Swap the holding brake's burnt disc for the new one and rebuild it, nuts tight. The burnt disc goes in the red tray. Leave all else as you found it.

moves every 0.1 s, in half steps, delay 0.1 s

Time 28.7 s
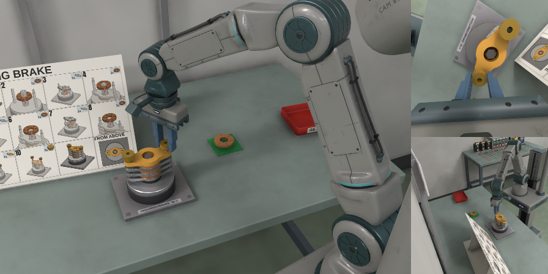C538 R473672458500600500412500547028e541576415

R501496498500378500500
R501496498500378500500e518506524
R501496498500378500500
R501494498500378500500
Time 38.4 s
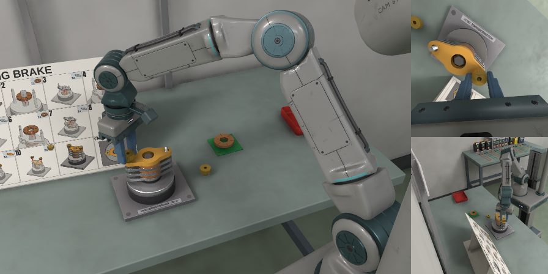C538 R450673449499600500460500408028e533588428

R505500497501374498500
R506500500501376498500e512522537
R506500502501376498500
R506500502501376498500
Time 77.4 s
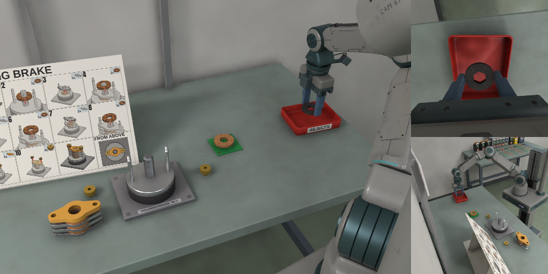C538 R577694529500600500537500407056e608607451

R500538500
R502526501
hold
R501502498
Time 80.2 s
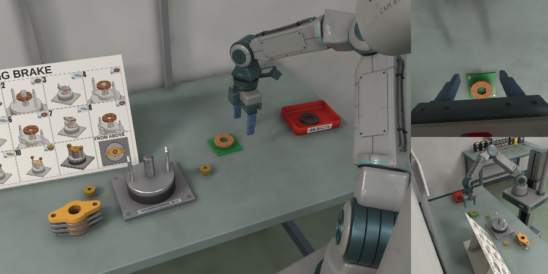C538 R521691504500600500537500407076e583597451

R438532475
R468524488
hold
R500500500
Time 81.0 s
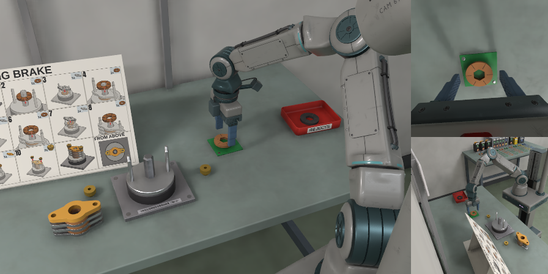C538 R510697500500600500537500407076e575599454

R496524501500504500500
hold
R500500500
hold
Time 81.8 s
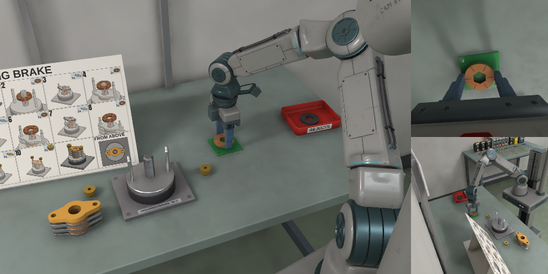C538 R509700500500600500535500406056e574601455

R500494500500500500490
R499464498500500500490
R496432493
R482410482
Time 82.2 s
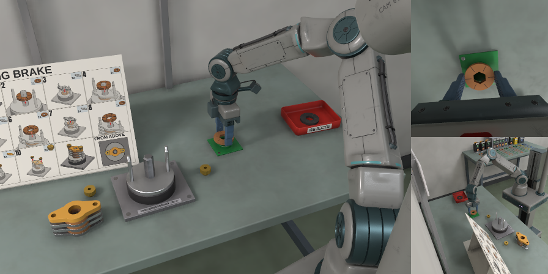C538 R509696499500600500535500406056e574599454

R466408473e493464469
R451414460500498500500e484468468
R447424449e478470468
R437436439
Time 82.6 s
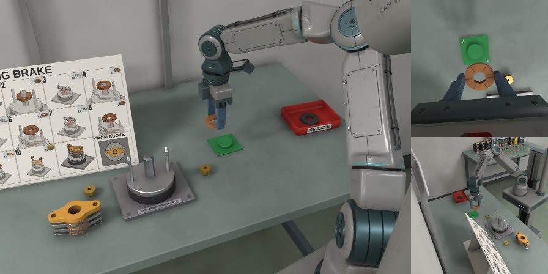C538 R502678493500600500535500406056e572592447

R432448436
R426460432500498500500
R427470430
R424478425
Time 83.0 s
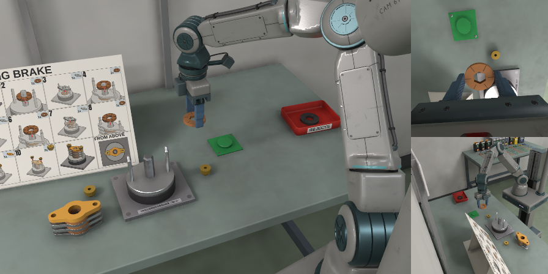C538 R487667479500600501536501407056e565586441

R423488423498498499500e453500490
R423496423e452504494
R426504426e450506493
R432516434e451510496
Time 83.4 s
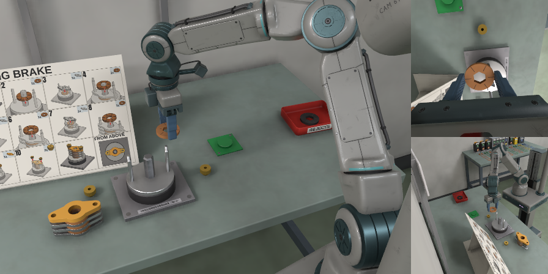C538 R473665465501600500537500407056e555586438

R441528445e454516501
R466536467
R488536486499498502500
R501524498
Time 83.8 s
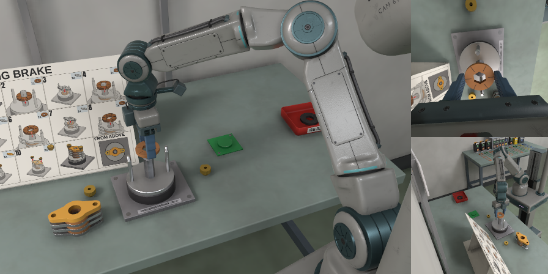C538 R462670453501600500537500407056e546588438

hold
hold
hold
R500504500
R498508499
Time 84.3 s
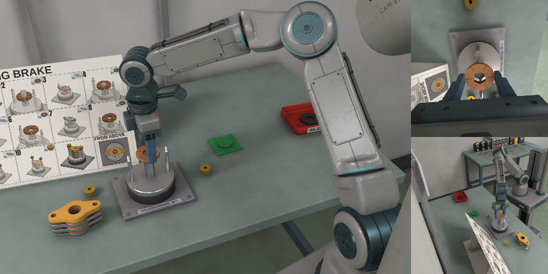C538 R462673453500600500538500407056e546589438

R498512499
R500514500
R502524501
R502536501500502500500
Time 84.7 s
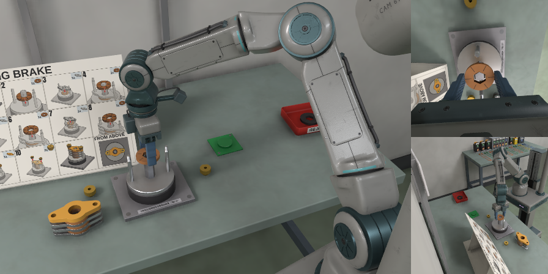C538 R461676453500600500538500407056e545590439

R502546501
R500550500
R500544500
R502534499
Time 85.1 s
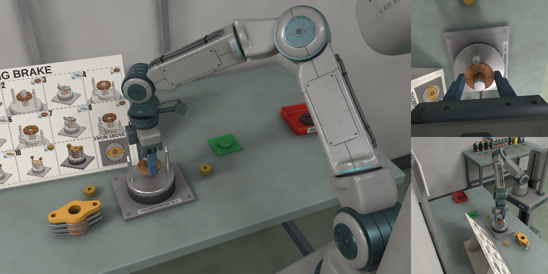C538 R461684453500600500537500407056e543592441

R501524498
R500514500
R500508500
hold
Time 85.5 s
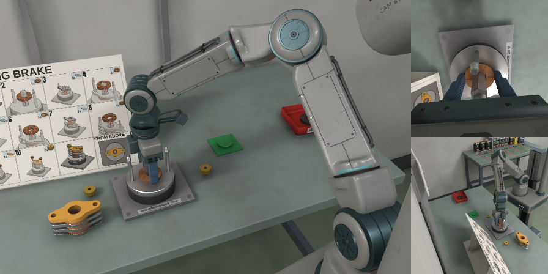C538 R462690453500600500537500407056e542594442

hold
hold
R500500500500500500520
hold
hold
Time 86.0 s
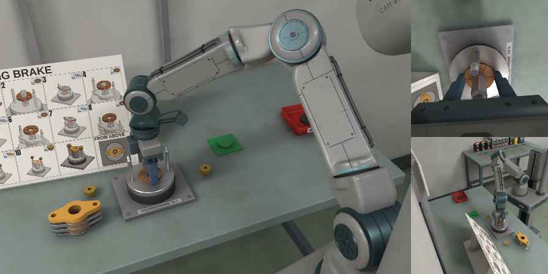C538 R462690453500600500537500407058e541594442

hold
R500490500
R500474500
R486460492e498494493
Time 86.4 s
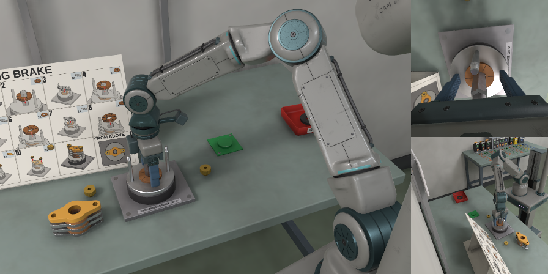C538 R461689453500600500537500407076e541594442

R460454473e479500487
R435462453e455506482
R422474439e440512478
R417488436e432520477
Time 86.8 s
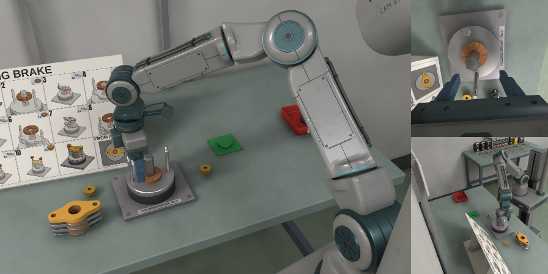C538 R452681446500600500537500407076e538594440

R415500437e425530478
R413506436500498500500e422536475
R415508437e421540470
R423516444e429542471
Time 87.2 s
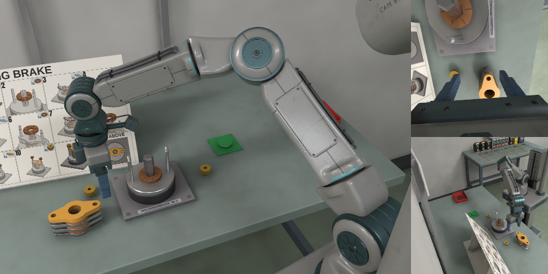C538 R436680434500600500538499407076e522600434

R437530454e440540476
R459532469e458532485
R481518486
hold
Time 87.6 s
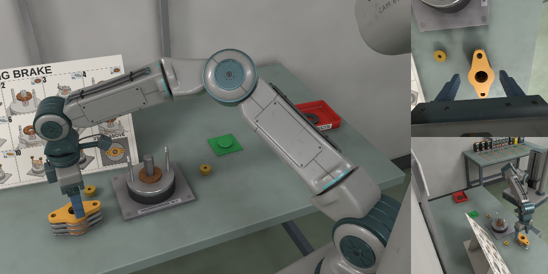C538 R423686424501600500538499407076e509608429

hold
hold
R493504496
R488514492
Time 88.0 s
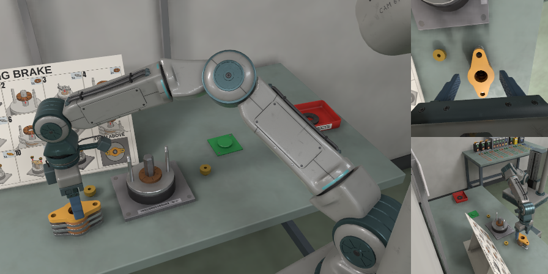C538 R422686424500600500538500407076e509608429

R490546493
R495574494
R499578498
R499562498
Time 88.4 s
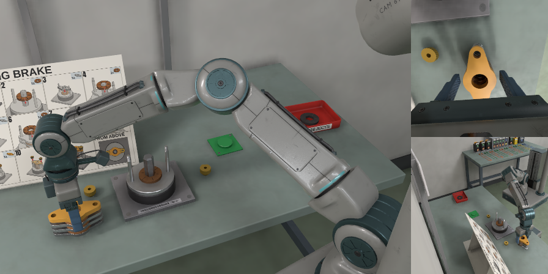C538 R421697422500600500538500407076e506612429

R499534498
hold
R500500500
hold
hold
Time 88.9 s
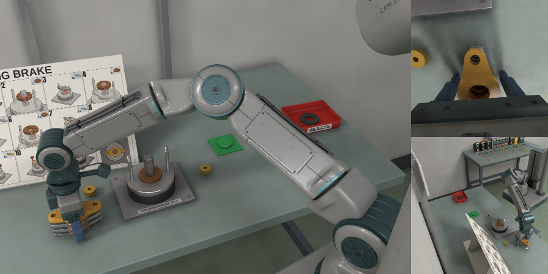C538 R420703422500600500538500407076e504616430

R503500503
R507498504500502500460
R505498504500502500460
R501500502500500500460
R499500502500500500490
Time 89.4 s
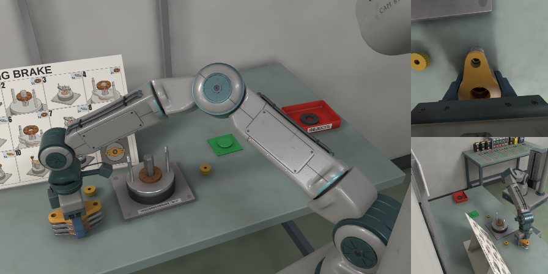C538 R421703422500600500537500407057e505615430

R501494502500500500490
R501464502500500500490
R503428503
R511394505e526456495
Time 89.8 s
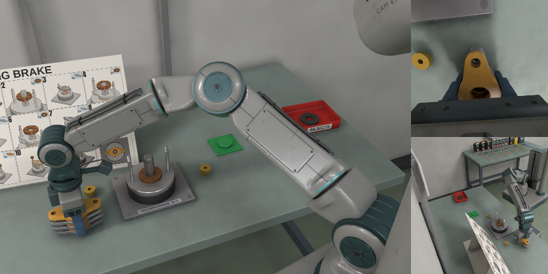C538 R421700423501600500537499407057e505615430

R521382513e537452501
R536388525e547448504
R548400535500498500500
R562418544
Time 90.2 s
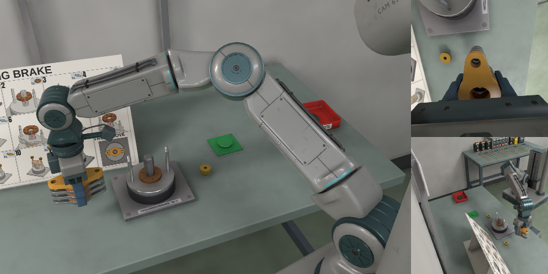C538 R427678427500600500537500407057e512605430

R571430548
R580442555
R582452560
R587468564
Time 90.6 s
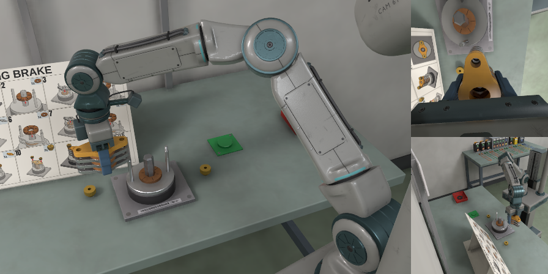C538 R441665437500600500538500408057e527594432

R587482566e576472517
R580500560
R566516553
R539526530
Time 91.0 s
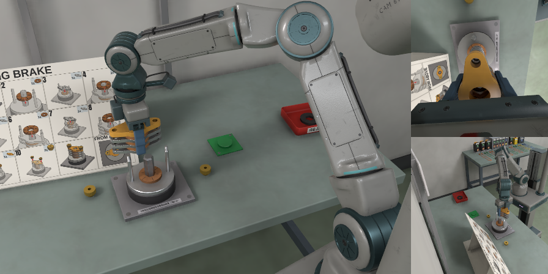C538 R458664450500600500538500408057e543588435

R515524513
R502512501
hold
hold
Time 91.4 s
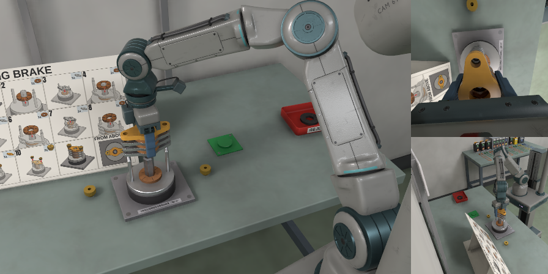C538 R461669453500600500538500408057e546588437

hold
R500500500
R499504498
R501508498
R501508498
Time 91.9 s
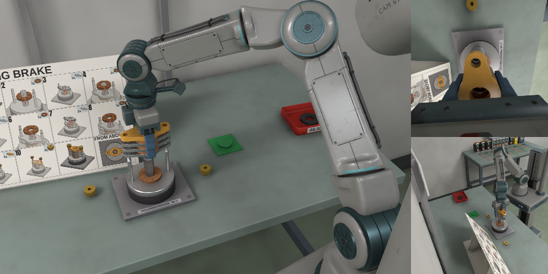C538 R461670453500600500538500408057e545588437

R502508499
R501508498
R501508498
R501508498
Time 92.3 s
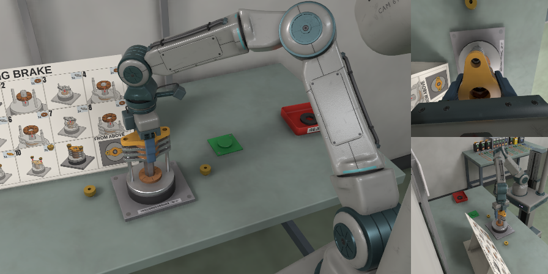C538 R461673453500600500538500408057e545589438

R500510500
R500508500
R500502500
hold
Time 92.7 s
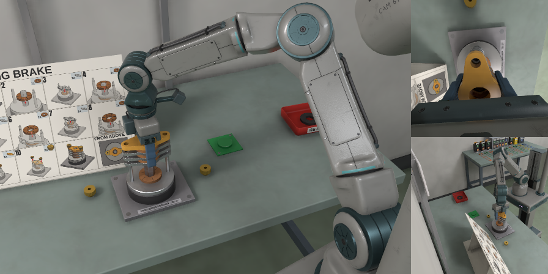C538 R461676453501600500538500407057e544590439

hold
R502506501
R502520501
R502532501
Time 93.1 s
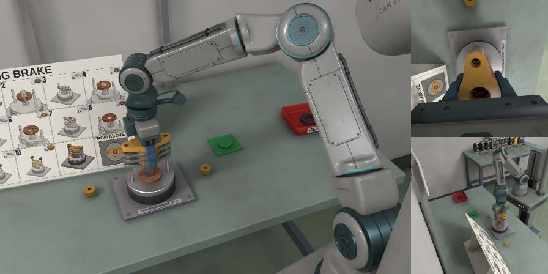C538 R461678453500600500538500408057e544590439

R500534500e493516515
R500532500
R500528500
R501520498
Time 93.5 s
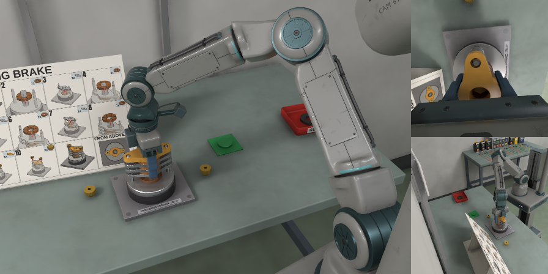C538 R461686453500600500538500407057e542593441

R501510498
R502500499
R502500499
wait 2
R502506499500500500518
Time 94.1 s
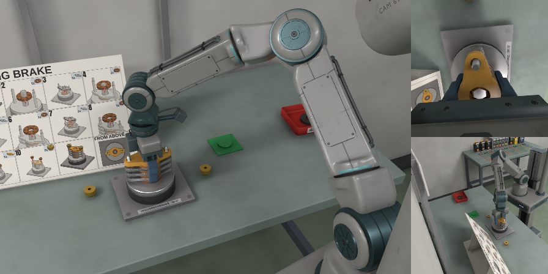C538 R461688453500600500538500408057e542594442

hold
hold
hold
R500482500500488500500
